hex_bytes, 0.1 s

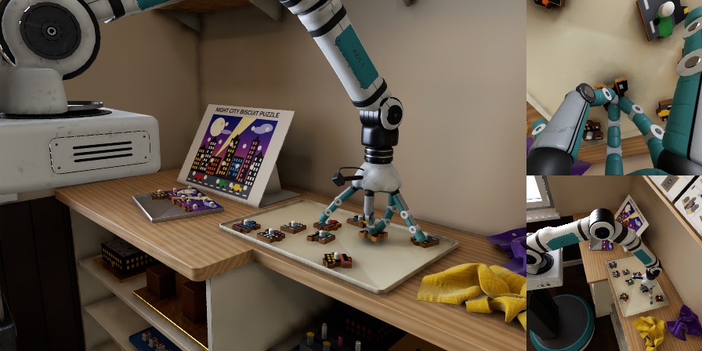R 248 332 900, 0 100 0, 54 0 84, 8, tips 0 -12 146, 108 -35 133, 7 10 146, -8 10 146, -107 -35 134. Base. Camera 371, 0 23 97, 100 0 0

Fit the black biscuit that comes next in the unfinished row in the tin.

8777F578F800800800FFF8008008007E6809815800800800800800800814800808800800800
